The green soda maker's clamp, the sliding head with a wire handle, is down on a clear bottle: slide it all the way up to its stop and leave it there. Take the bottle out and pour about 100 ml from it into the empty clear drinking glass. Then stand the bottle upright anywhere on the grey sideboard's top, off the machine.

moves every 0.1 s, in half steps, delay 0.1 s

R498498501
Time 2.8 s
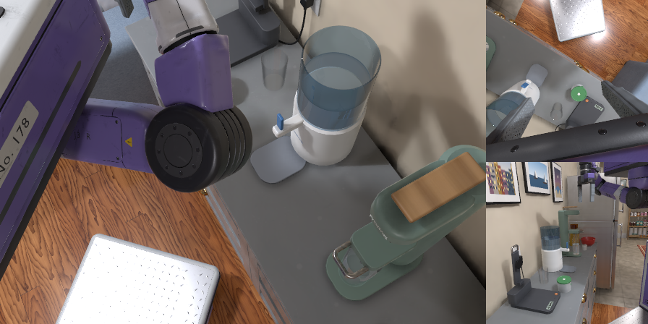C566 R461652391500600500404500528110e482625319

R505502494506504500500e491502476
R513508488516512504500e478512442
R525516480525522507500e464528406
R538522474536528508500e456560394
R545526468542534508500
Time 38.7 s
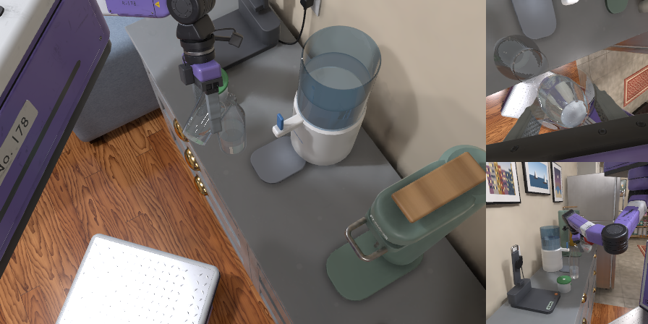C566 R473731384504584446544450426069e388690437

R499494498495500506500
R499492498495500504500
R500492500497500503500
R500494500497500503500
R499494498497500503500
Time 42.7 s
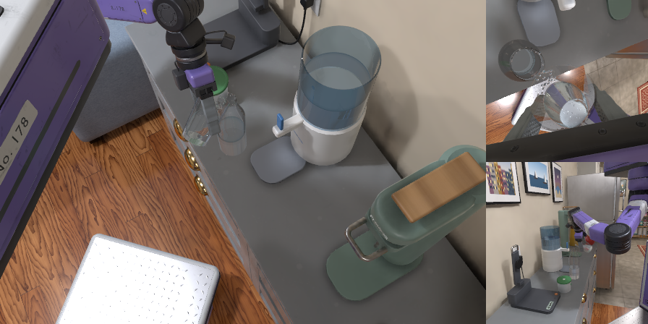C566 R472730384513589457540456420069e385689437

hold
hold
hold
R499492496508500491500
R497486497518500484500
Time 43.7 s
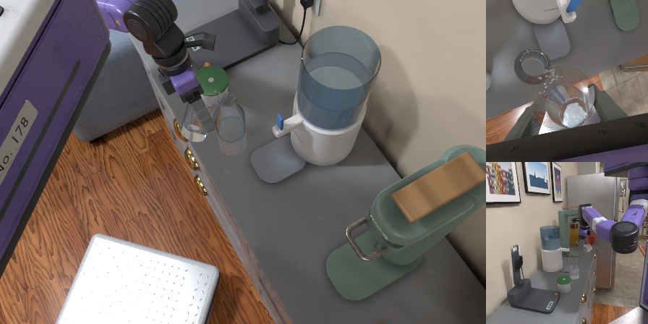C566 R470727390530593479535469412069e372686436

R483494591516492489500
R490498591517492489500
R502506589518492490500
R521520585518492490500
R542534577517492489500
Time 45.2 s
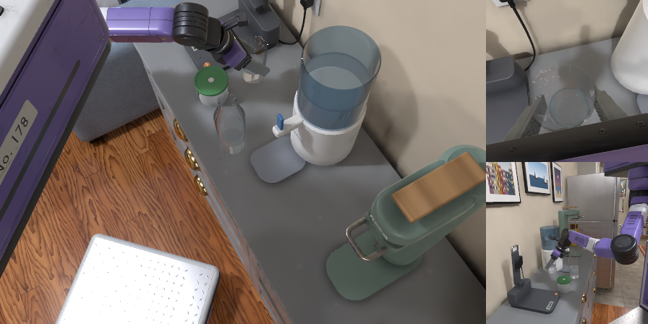C566 R505757445554580526547496412069e385704429

R552552526510496493500
R533552513507498494500
R516548504503498497500
R506542498
R501530496
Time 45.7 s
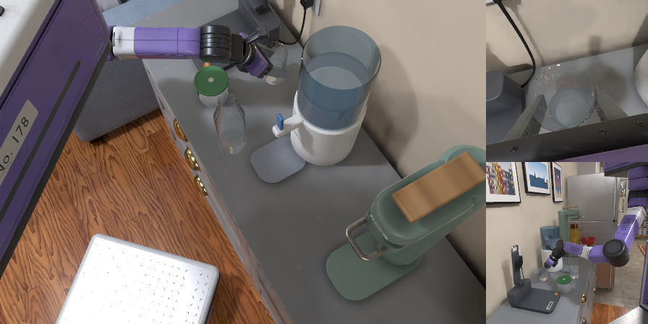C566 R515772451557576533550500413069e392712424

R501520496
R499508498
R499500498
hold
hold
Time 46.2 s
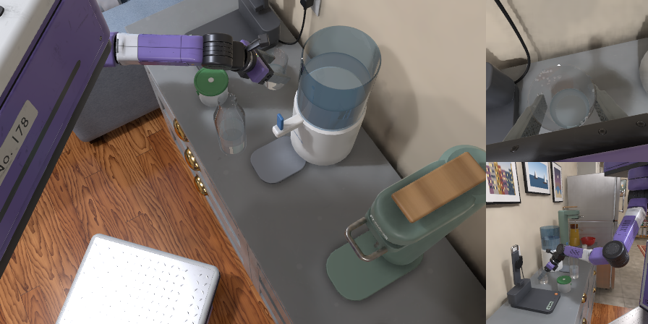C566 R515776451556576533550500413069e392712423

R499498498500500500526
hold
hold
hold
hold
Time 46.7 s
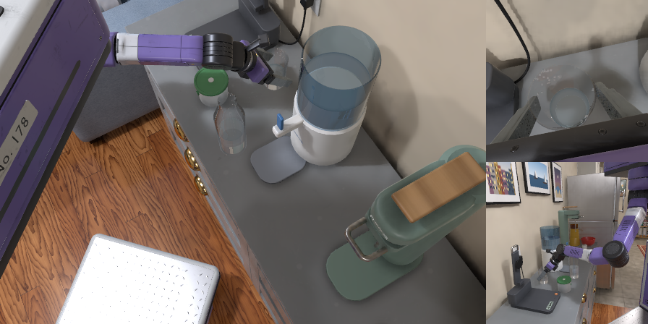C566 R515776451556576533550500413095e392712423

hold
R494488493
R481468487e474502497
R471452486500500500505
R466446485
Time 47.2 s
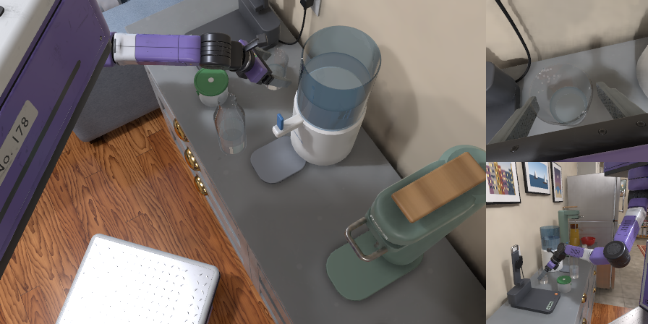C566 R512772449557576533550500413095e388712423

R465442488
R464432490
R467432493500500500497
R472442498e474482510
R482462501
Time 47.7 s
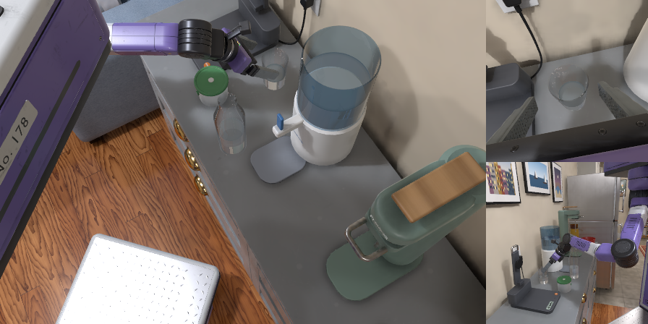C566 R503755446557576533550500413098e379707426

R493482498
R499494498
hold
hold
hold
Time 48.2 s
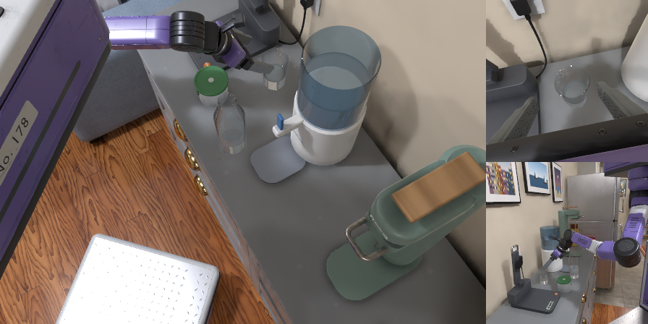C566 R501752446557576533550500413097e378706426

hold
hold
hold
hold
hold
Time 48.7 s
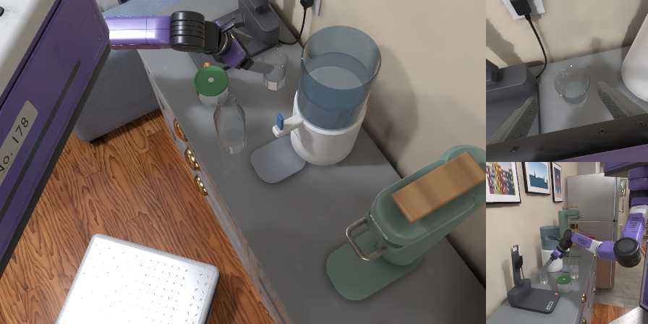C566 R501752446557576533550500413097e378706426

hold
hold
hold
hold
hold
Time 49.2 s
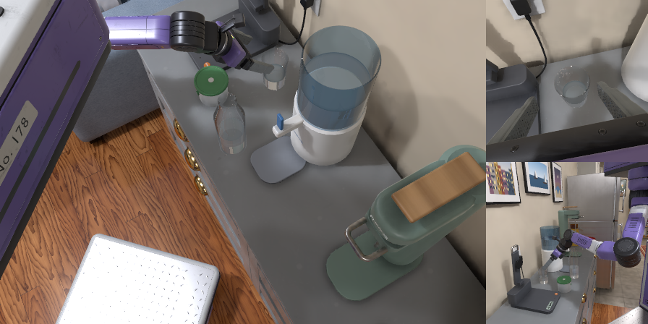C566 R501752446557576533550500413097e378706426

hold
hold
hold
hold
hold
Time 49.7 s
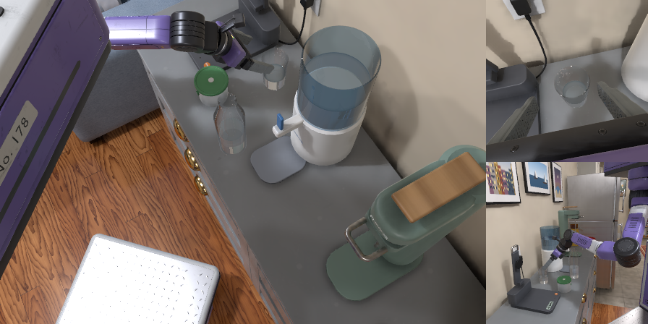C566 R501752446557576533550500413097e378706426

done
